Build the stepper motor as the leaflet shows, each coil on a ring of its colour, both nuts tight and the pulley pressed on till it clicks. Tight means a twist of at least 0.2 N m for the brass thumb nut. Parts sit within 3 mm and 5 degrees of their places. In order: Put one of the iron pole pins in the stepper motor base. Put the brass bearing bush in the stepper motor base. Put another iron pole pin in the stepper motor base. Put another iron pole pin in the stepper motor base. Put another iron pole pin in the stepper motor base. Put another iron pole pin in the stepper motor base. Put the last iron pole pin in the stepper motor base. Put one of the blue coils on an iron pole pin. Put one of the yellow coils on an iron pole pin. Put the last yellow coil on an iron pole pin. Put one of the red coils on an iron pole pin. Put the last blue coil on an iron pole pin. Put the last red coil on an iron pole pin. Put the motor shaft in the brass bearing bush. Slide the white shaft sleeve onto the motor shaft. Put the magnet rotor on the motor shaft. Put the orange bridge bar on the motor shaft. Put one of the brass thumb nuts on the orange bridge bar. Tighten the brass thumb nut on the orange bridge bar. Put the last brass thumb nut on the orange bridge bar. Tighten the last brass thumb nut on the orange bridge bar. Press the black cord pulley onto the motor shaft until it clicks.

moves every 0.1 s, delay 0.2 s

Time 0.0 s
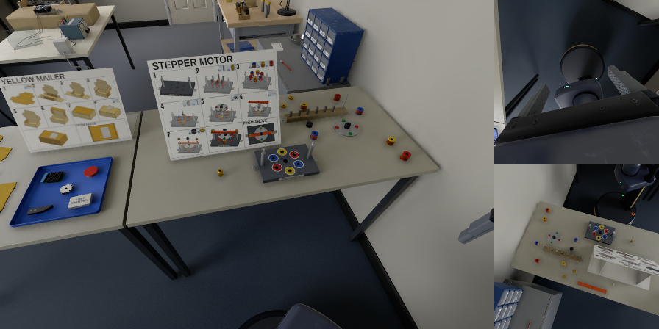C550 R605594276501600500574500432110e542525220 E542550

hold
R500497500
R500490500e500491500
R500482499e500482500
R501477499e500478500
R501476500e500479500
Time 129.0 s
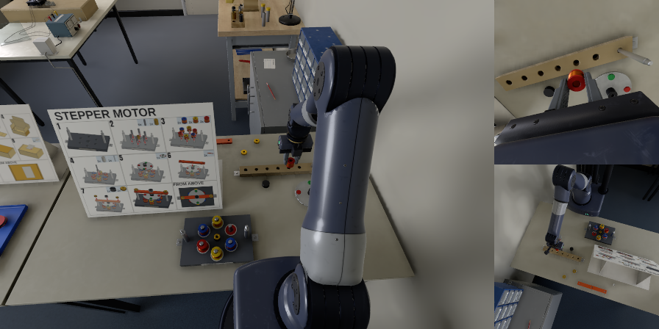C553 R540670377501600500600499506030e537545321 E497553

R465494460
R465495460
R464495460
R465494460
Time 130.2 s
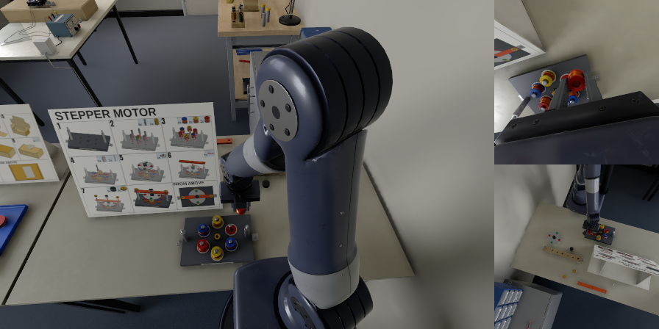C553 R492664327500600500600500506030e515531292 E497553

R493508492
R498505498
R501502500500500500500
hold
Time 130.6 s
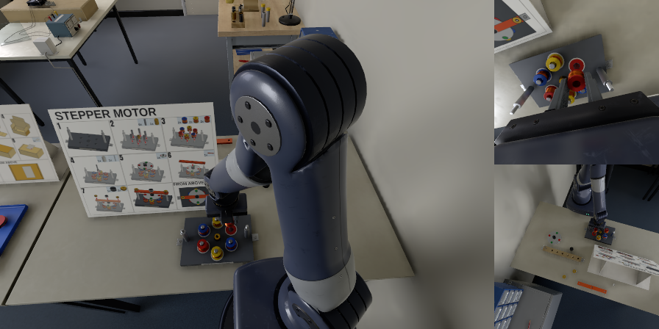C553 R486667321500600500600500506030e511533292 E497553

hold
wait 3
R502500501
hold
hold
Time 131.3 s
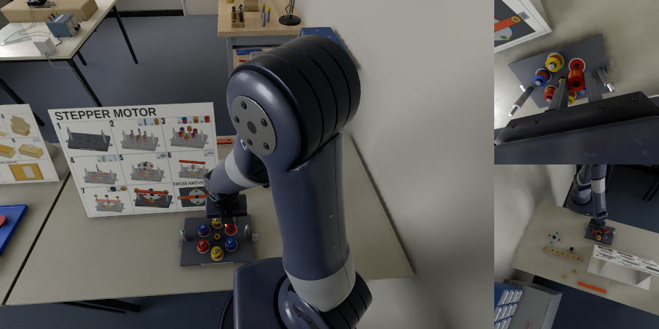C553 R487668321500600500600500506030e511533293 E497553

hold
R500504499
R501508499
R501509500
R501510500
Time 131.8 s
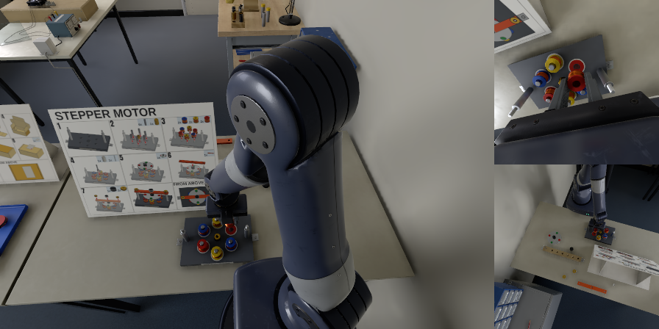C553 R487669321500600500600500506030e509534294 E497553

R501512500
R501514499
R501517500
R501517500
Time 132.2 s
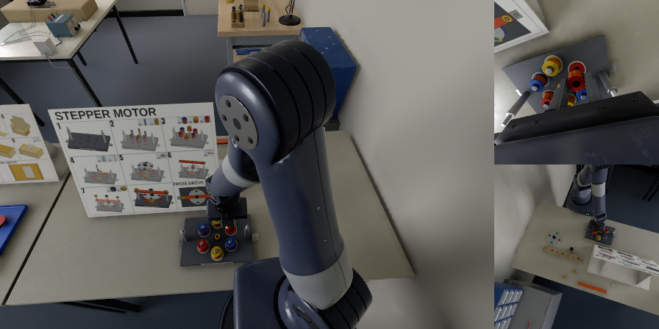C553 R487674321500600500600500506030e506537298 E497553

R501512500
R501506499
hold
R501500500
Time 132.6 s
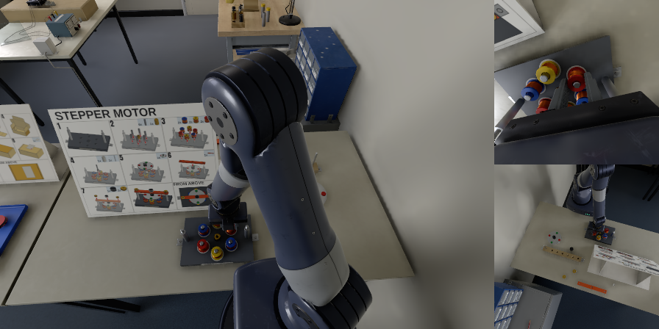C553 R487681321500600500600500506030e502541303 E497553

R501500500
hold
R501500499500500500510
R501499499500500500509
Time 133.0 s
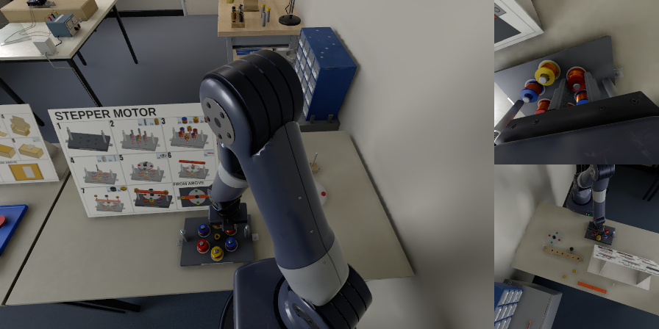C553 R487681321500600500600500506030e502541303 E497553

hold
hold
R501498500
R501489500
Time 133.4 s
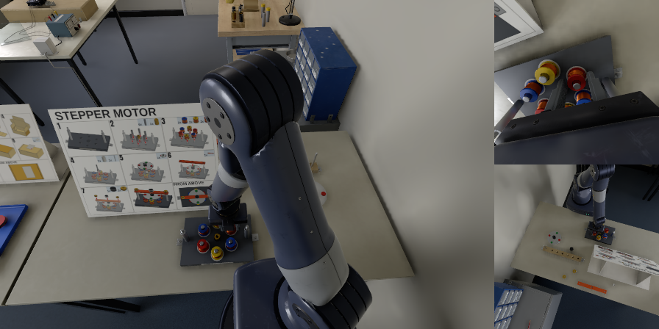C553 R487681321500600500600500506039e502541303 E497553

R502477501
R510467507
R519463514500500500485
R531472523
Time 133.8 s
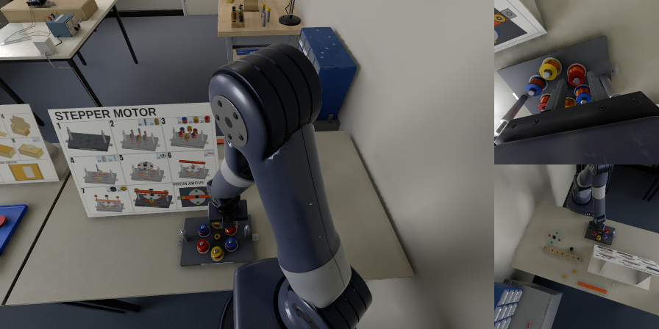C553 R488672322500600500600500506039e509535297 E497553

R539484530
R543490534
R543491534
R544492534
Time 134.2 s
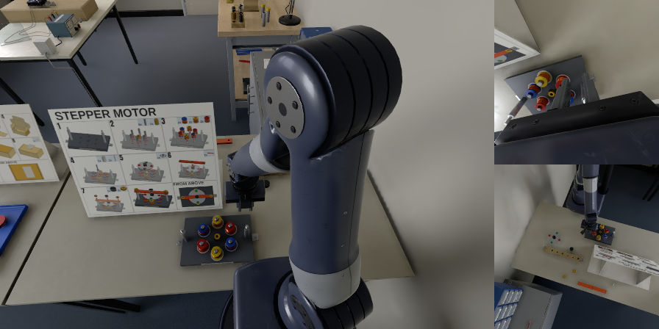C553 R504663334500600500600500506024e522531295 E497553

R544493534
R544493534
R544492535
R544492535
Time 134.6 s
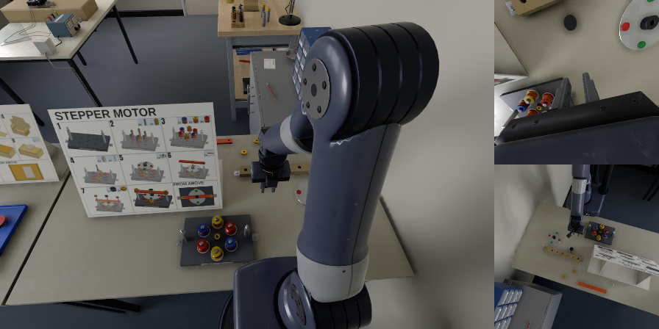C553 R523659349500600499600500506024e531532300 E497553

R545492535
R544492534501500500500
R543492534
R544492535
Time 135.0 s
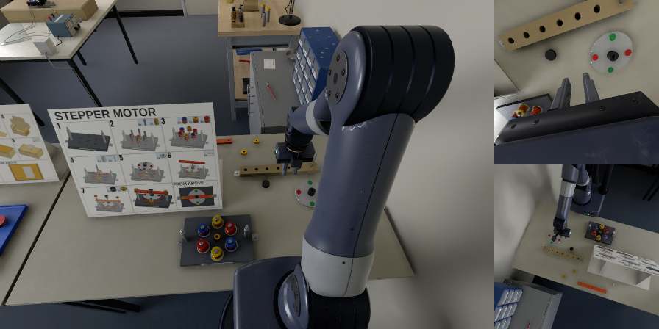C553 R542656363500600500600500506024e539535306 E497553

R543492534
R542494533
R539497530
R530502523
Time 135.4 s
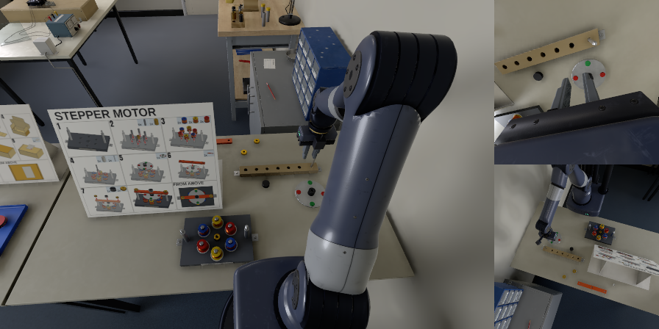C553 R561653378500600500600500506024e547540314 E497553

R520507515
R510508507
R503505502
hold
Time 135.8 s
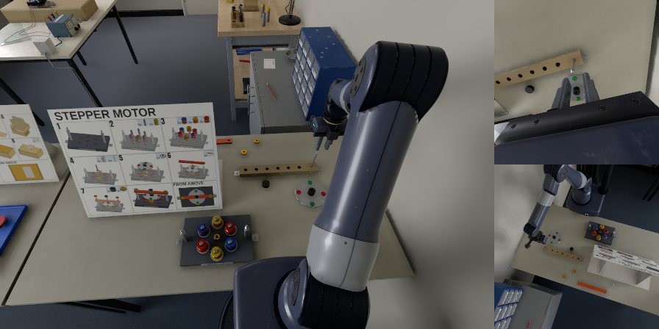C553 R571655385500600500600500506024e552545320 E497553

R500500499
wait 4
R499499499
hold
hold
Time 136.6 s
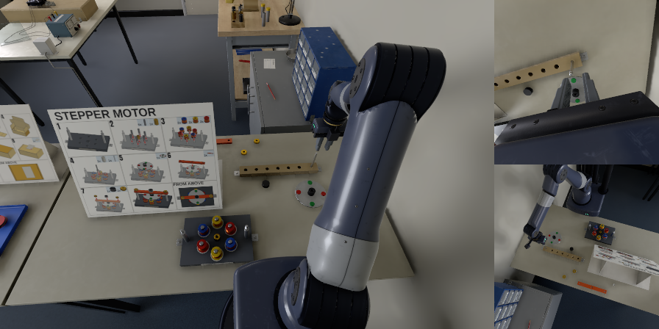C553 R571656385500600500600500506024e552546320 E497553

hold
R496507499
R492515500
R493520500
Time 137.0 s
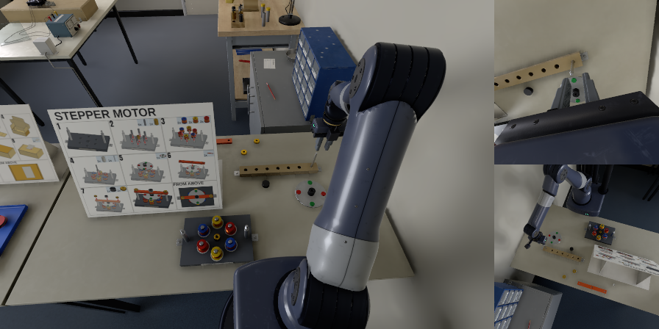C553 R570657385500600500600500506024e552546320 E497553

R497522500
R499521499
R499519499
R500512499
